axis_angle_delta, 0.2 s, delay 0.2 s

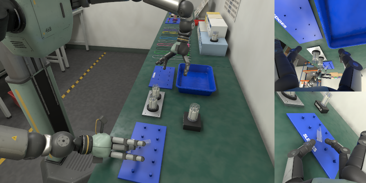R 527 -281 42, 77 49 -41, 64 -53 56, 25, tips 0 -22 145, 23 103 129, 0 20 146, -23 101 131. L 643 201 106, -15 -34 -93, 92 -39 0, 105, tips 0 62 145, 23 -102 129, 0 -61 147, -23 -102 129. Base. Camera 664 -664 568, -21 79 -58, 97 24 -3

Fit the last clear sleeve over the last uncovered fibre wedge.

right position: 0.8 0.6 -0.4; rotation: -0.15 0.17 0.97 0.8; gripper: 2.5; thumb: 0.0 0.0 0.0; index: 0.0 0.0 0.0; middle: 0.0 0.0 0.0; ring: 0.0 0.2 -0.2
left position: 0.0 0.0 0.0; gripper: 10.6; thumb: 0.0 0.0 0.0; index: 0.0 0.0 0.0; middle: 0.0 -0.1 0.0; ring: 0.0 0.0 0.0
base: 0.0 0.0 0.0
